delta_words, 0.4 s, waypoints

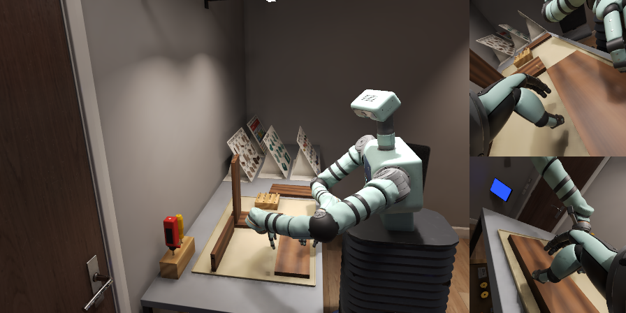R 270 757 1182, -27 87 -42, -81 -44 -39, 45, tips 13 11 104, 18 68 105, 4 68 105. L 132 770 1223, 27 96 1, -13 5 -99, 49, tips 12 -8 104, 18 -71 105, 4 -70 105. Base. Camera 821, -1 31 95, 100 4 0

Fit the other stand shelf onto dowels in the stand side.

R left 8 down 35 away 3 tipaway 0t500500500i500501500m500500500 L right 7 down 35 near 3 cw 1 open 1t500500500i500500500m500500500 B500500500
